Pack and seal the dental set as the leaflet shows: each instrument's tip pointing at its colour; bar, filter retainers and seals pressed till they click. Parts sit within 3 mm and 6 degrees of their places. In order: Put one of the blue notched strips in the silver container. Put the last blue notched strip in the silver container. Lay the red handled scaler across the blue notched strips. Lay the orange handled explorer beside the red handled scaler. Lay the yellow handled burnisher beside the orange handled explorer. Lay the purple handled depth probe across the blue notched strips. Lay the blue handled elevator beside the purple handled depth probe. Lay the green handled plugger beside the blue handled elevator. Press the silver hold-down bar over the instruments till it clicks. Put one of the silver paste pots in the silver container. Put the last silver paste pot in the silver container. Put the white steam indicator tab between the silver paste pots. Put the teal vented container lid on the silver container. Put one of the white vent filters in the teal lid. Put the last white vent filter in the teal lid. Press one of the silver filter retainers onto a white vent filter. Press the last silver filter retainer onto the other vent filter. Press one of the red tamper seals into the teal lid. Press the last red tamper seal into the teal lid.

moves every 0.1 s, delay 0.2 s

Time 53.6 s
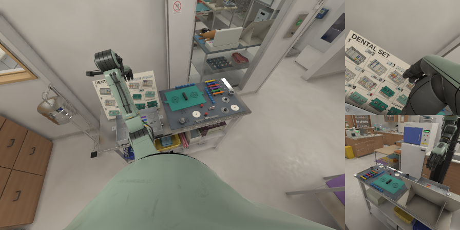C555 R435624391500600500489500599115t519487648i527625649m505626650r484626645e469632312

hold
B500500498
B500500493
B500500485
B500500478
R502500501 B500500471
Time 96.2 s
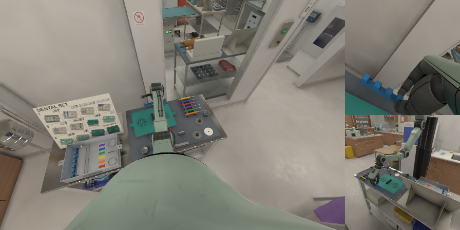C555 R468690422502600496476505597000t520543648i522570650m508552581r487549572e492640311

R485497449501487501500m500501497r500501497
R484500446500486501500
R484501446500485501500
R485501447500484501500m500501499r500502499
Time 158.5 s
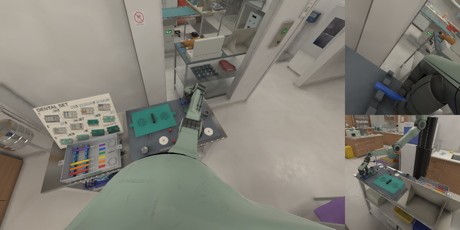C555 R535699431500600500475500597002t519541649i521571651m508553590r487549580e524627322

R500490500m500500496r500500497
R499479499m500500496r500500497
R493473495m500500496r500500497
R486472490500500500500t501510497m500500496r500500497
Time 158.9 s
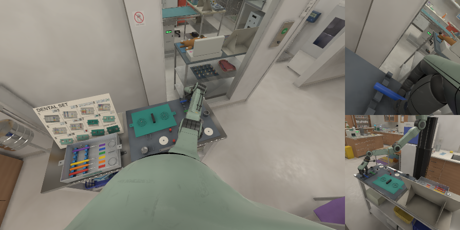C555 R535696431500600500475500597000t520542648i522570650m508553584r487549575e524628321

R477477485501500500500m500500496r500501497
R469485480501500501500
R463492475501500501500m500500497r500501497
R459496473501500501500
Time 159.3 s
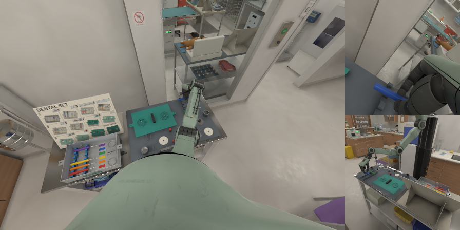C555 R527685426500600502476498597000t520542648i522570650m508553579r487549571e520635315

R457500471501500501500
R455501470501500501500m500501499r500501498
R455501470502500501500
R456501470502499501500
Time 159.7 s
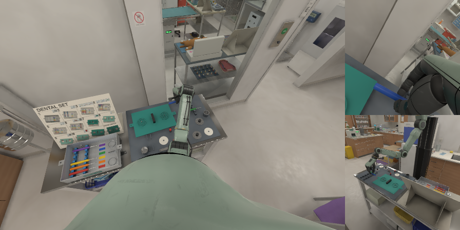C555 R509684414499600505476495597000t519542648i522570650m508553577r487550569e511647302

R456501470502499501500
R456501471502500502500
R456501471502500502500
R456501471502500501500
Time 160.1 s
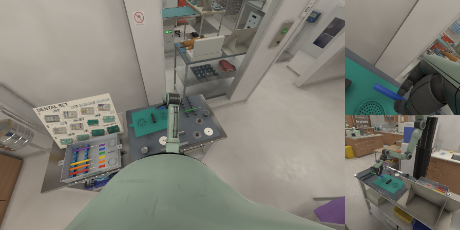C555 R492684403498600509476491597001t519542648i522570650m508554576r487551567e503655288

R456501471502500501500
R457500471502499501500
R457500470502499501500
R457500470502500502500
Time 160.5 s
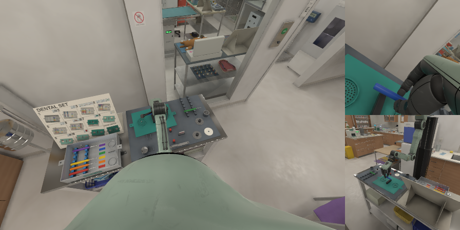C555 R470684388497599513476487596001t519542648i522570650m508554576r487551567e498660274

R457500471503500502500
R456500471
R457501471502500501500t502509498r500501500
R457501471503500501500
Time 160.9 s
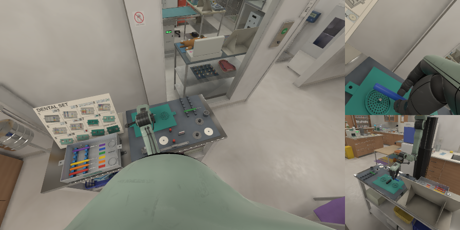C555 R453684377495598517476482596001t519542648i522570650m508554576r487551567e496662264

R457501470503499501500
R456500471502499502500
R457500471502500502500
R457500471502500501500
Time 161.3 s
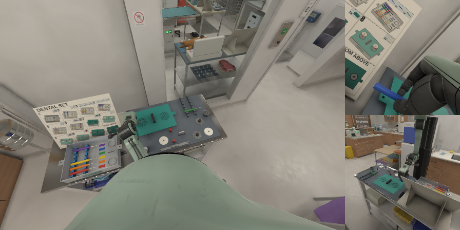C555 R433684364494598521477478595001t520542649i522570650m508554576r487552567e495663257

R457501471502499501500
R457501471502499501500
R457500471502500501500
R456499471502500501500
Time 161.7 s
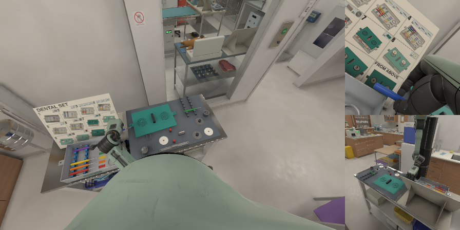C555 R412684349493596526477473594001t520542649i522570650m508554576r487552567e492663256

R457500471502499501500
R457500471502499501500
R457500470502500501500
R457500471
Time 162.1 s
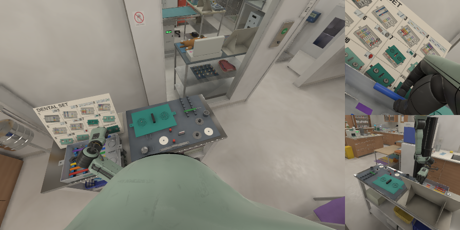C555 R392684336492595530477469592001t520542649i522570650m508554576r487552567e484661256

R457501471501499501500
R456503472501499501500
R458507475501500501500
R466515484
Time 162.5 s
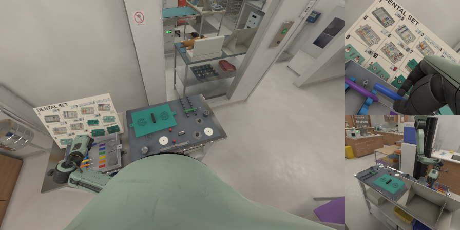C555 R373684323491594532477466591001t520542649i522570650m508554576r487552567e472658256

R477522494
R489523502
R496518505
R500510504
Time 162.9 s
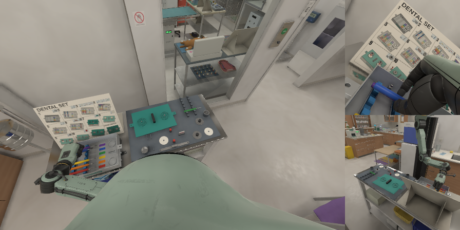C555 R359692317491594533478465591001t520542649i522570650m508554576r487552567e461654255

Rt502510497i500491497
hold
hold
R501502499499500502500
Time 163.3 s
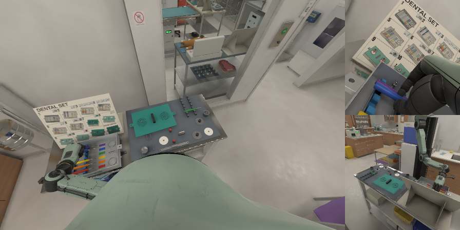C555 R359696319490594533478466591001t520542649i521570650m508554576r487552567e460654256

R501505499499501503500
R501506499
R500505499
R500505500
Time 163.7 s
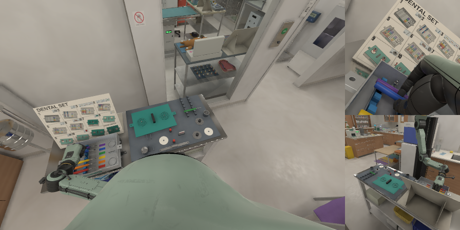C555 R359697318488594532480466592001t520542649i521570650m508554576r487552567e461654255

R500505500
hold
hold
hold
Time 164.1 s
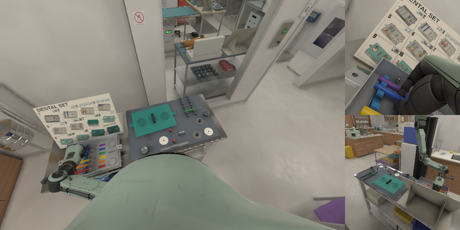C555 R359699318488594532479466592000t520543649i521570650m508554576r487552567e461654255

R500500500t501505499i501495499
Rt500499500i500499500
Ri500501500
hold
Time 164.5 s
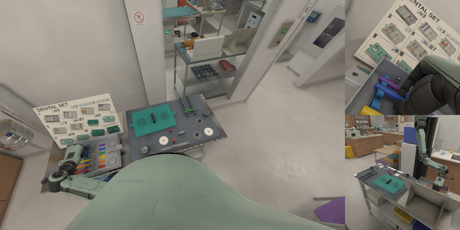C555 R359699318488594532479466592001t520542649i521571650m508554576r487552567e461654255

Rt500499500i500501500
Ri500501500
Rt500497500i499503500
Rt500498500
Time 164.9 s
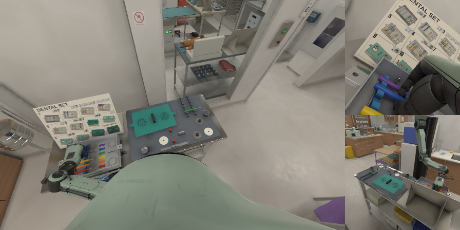C555 R359699318488594532479466592003t520540649i521572650m508554576r487552567e461654255

Rm500499503r500498503
Rm500498505r500497507
R501499500m500499509r500497508
R501498499r500499507
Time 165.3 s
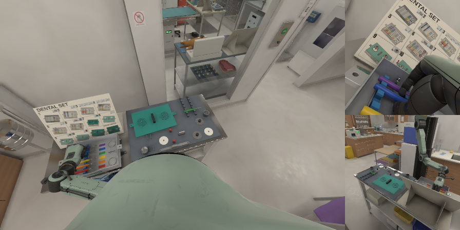C555 R359699318488594532480466592006t519538649i521575650m508553577r487551569e461654255

R501493497m500500506r500500505
R501484494m500499504
R508476494m499500503r500500502
R518471498m499500503r500500502
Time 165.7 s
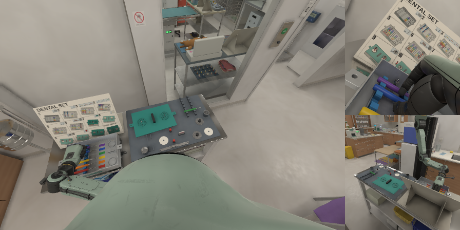C555 R359698318488594532480466592006t519538649i521575650m508553585r487549577e461654255

R530475506499500499500
R541485516498500499500
R546494522498500499500
R547498524498500499500
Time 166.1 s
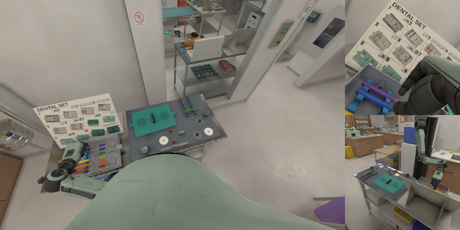C555 R369686318488594531479467592006t519538649i521575650m508552589r487549580e467657254

R546499525498500499500
R546500525498500499500
R547500525498501499500
R547500524498501499500
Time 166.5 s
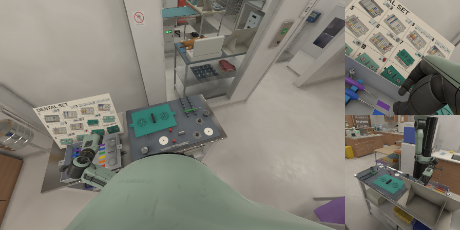C555 R390685329489595528478471593006t519538649i521575650m508552590r487549580e483661254

R546500524498500498500
R546500525498500498500
R546500525498500499500
R546500524498500499500
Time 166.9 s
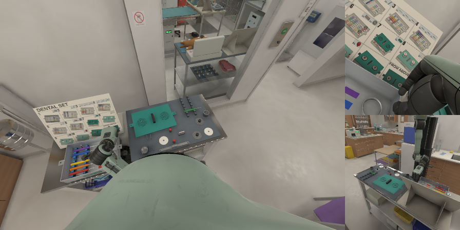C555 R408685338490597524478474594006t519538649i521575650m508552590r487549580e494663252

R546500524498501498500
R546500525498501498500
R546500525498500499500
R546500524498500499500
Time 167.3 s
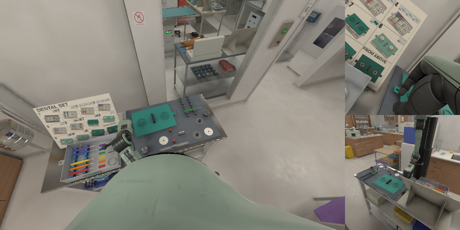C555 R429685349492598520477478595006t519538649i521575650m508552590r487549580e500663250

R546500524498500498500
R546500524497501498500
R546500525497501498500
R546499525498500498500
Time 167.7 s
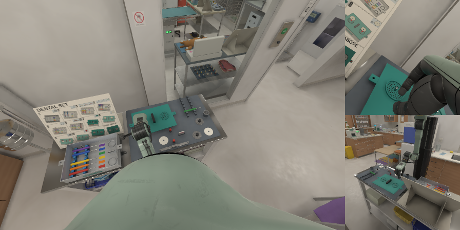C555 R452685361493598516476483596006t519538649i521575650m508552590r487549580e501663250

R546500524498500498500
R546500525498500499500
R546499525498500498500
R546499524497501498500
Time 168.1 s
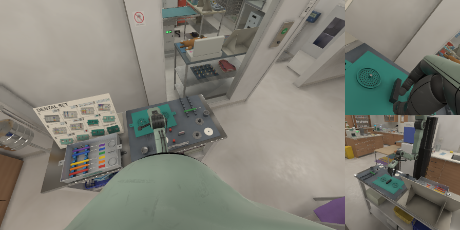C555 R473685372495599512476487596006t519538649i521575650m508552590r487549580e501663257

R546500524497501498500
R546500525498500498500
R546499525498500499500
R546499524498500499500
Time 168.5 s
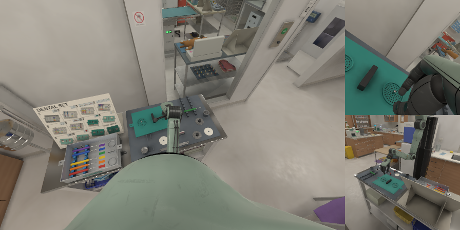C555 R494685383496600507476492597006t519538649i521575650m508552590r487549580e503661269

R546500524498500498500
R546500524498500498500
R546499524498500499500
R546500525498501499500
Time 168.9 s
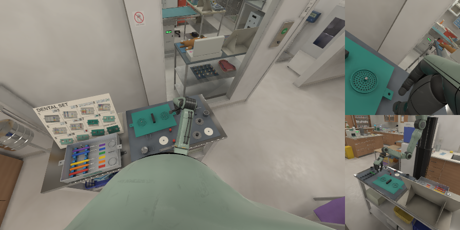C555 R514685394498600504475496597006t519538649i521575650m508552590r487549580e510657282

R544503524499501498500
R541507522499500498500
R532513516
R519518509
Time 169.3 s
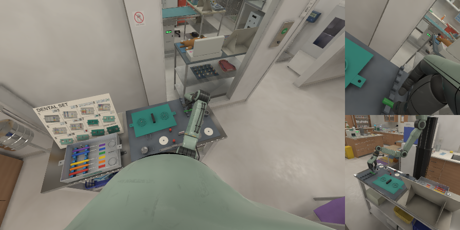C555 R535686404499600500475500597006t519538649i521575650m508552590r487549580e519650295

R508517504
hold
hold
hold
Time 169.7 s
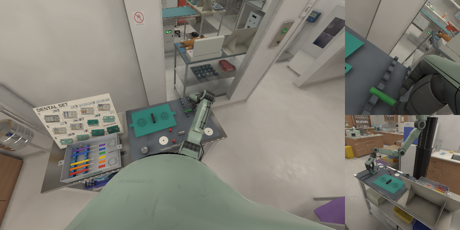C555 R542693408499600500475500597006t519538649i521575650m508552590r487549580e524645301

hold
R499509499
R499516499
R499516499
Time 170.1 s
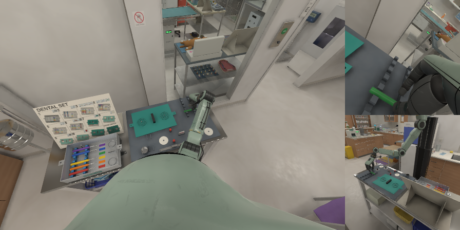C555 R542693408500600500475500597006t519538649i521575650m508552590r487549580e524646300

R500512499
R500507500
R500502500
hold
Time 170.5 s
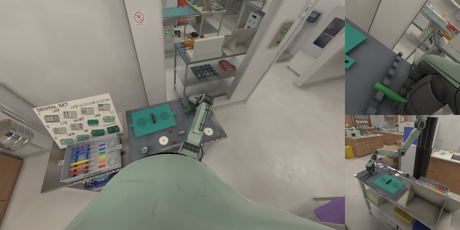C555 R542700408500600500475500597006t519538649i521575650m508552590r487549580e523646300

hold
Rt500502500i500497500
Rt500503500i501496500
Rt500505499i501495499m500500499r500500499
Rt500501500i500498500m500501500r500499500
R500498500t500501500i500498500
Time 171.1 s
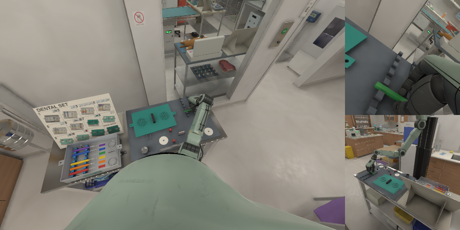C555 R542700408500600500475500597003t520540649i521573651m508552590r487549580e523646299

R500489500t500504499i500494499m500500499r500500499
R498478499t501509498i502490497m500500496r500500496
R489470494t501511497i502489496
R478468488t501510497i502491497m500500496r500500496
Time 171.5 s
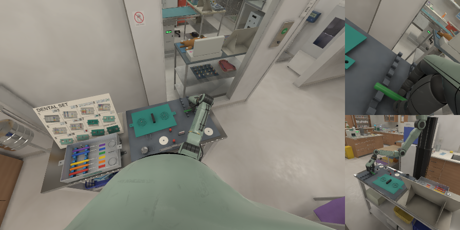C555 R542698408500600500475500597002t520541649i521571651m508553589r487548580e523646299

R465476482t501511497i501490497m500500496r500500497
R456487477r500500497
R452495475m500500496r500500497
R452499475
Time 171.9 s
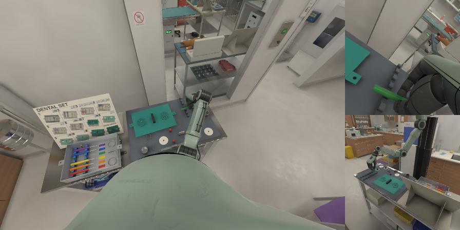C555 R533685403500600501476499597000t519542649i522569650m508553584r487548575e519650295

R452501475t501509497i501491497m500500496r500501497
R452501475t501508498i501492498m500500497r500501497
R452501475i501493498m500500497
R452500475m500501497r500501498
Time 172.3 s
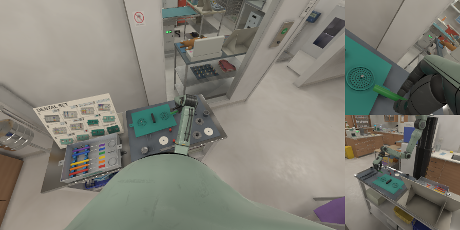C555 R515684393500600501476499597000t519542649i521569650m508553581r487548572e509656284

R452500475t501507498i501494498m500501498r500502499
R453500476t501506498i501495498m501500500
R453500476t501505499i501496499m500499502r500500502
R453500475m500499503
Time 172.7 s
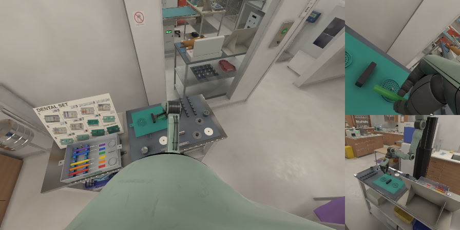C555 R493684382500600501476499597001t519541649i521569650m508554577r487550569e503660273

R453501475t501509498i501492498
R452500475i501491497m500501500r500501499
R453500475t502507498i501492498m500501498
R453500476t502505498i501494498m500500499
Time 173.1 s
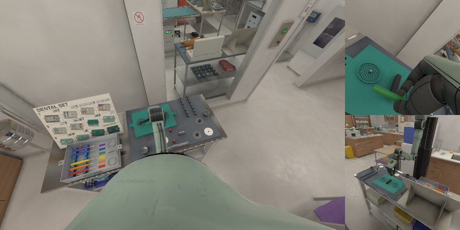C555 R469684369500600501476500597001t519542649i522570651m508553579r487550570e499662265

R453500476t501505499i500496499m500500501r500499501
R453500475t500504499i500497499m500499503r500499502
R453500475t501506498i501495498r500499503
R452500475t501506498
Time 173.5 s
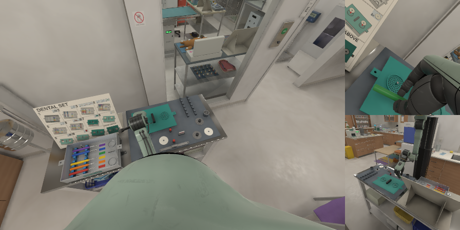C555 R448684358500600501476500597001t520541649i522570651m508553578r487551569e496662260

R453500475
R453500476t501509498i501492498m500500499r500500499
R452500476t501511497i501490497m500501498r500501498
R453500475m500501497r500501497
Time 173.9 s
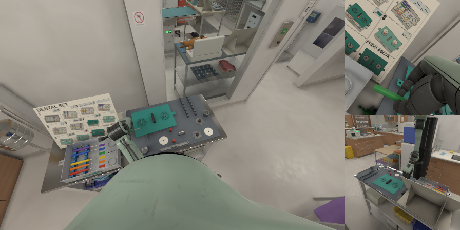C555 R427684347501600501476499597001t520541648i522570650m508553581r487550572e491662260

R453500475m500501497r500501497
R453500475
R453499475m500500498
R453499476
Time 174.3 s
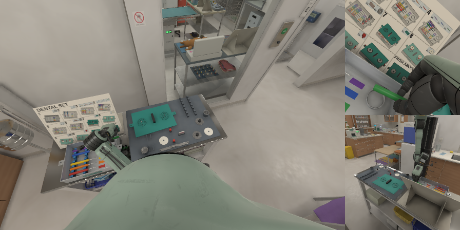C555 R406684336500600501476500597001t520542648i521570650m508554578r487551569e482660261

R453500476
R452500475
R453501475
R455504476
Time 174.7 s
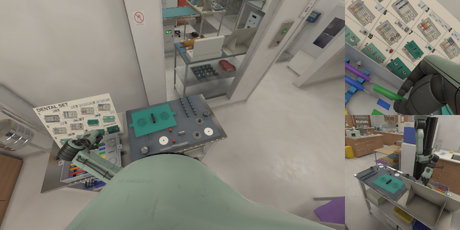C555 R385684325500600500476500597001t519542648i521570650m508554576r487551568e469657262

R462511480
R471518484
R484521492
R496521498
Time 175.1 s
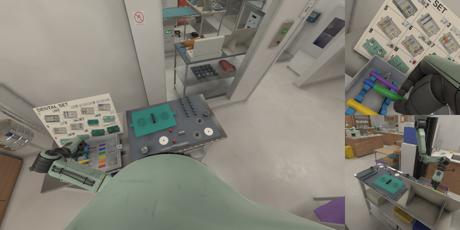C555 R365687315501600500476500597001t519542648i521570650m508554576r487551568e456651261

R501513501
hold
hold
hold
